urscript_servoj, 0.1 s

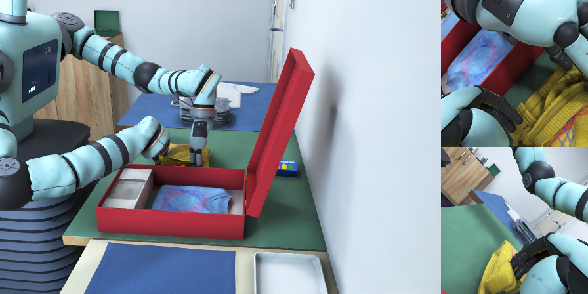R joints 50 56 -45 109 123 -56 -37, 445 -75 41, 0 38 -93, -1 93 38, 27, tips 13 19 104, 18 60 105, 3 59 105. L joints 80 5 -39 57 93 -112 1, 544 -73 38, 0 37 -93, 0 93 37, 28, tips 13 -19 104, 18 -60 105, 3 -59 105. Torso joints 181. Base. Camera 663 -1020 512, -6 91 -41, 100 7 2
servoj([0.8700, 0.9831, -0.7880, 1.9053, 2.1459, -0.9737, -0.6524]) # right
rq_move(168) # right
set_thumb([0.013, 0.019, 0.104]) # right
set_index([0.018, 0.060, 0.105]) # right
set_middle([0.003, 0.059, 0.105]) # right
servoj([1.3914, 0.0818, -0.6749, 1.0018, 1.6241, -1.9594, 0.0164]) # left
rq_move(167) # left
set_thumb([0.013, -0.019, 0.104]) # left
set_index([0.018, -0.060, 0.105]) # left
set_middle([0.003, -0.059, 0.105]) # left
set_torso([0.181])
set_base([0.000, 0.000, 0.0000])

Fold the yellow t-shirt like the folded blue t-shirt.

rq_move(171) # right
set_index([0.018, 0.059, 0.105]) # right
servoj([1.3915, 0.0818, -0.6751, 1.0030, 1.6253, -1.9609, 0.0184]) # left
rq_move(172) # left
set_index([0.018, -0.059, 0.105]) # left
set_middle([0.003, -0.058, 0.105]) # left
set_base([0.000, 0.000, 0.0004])
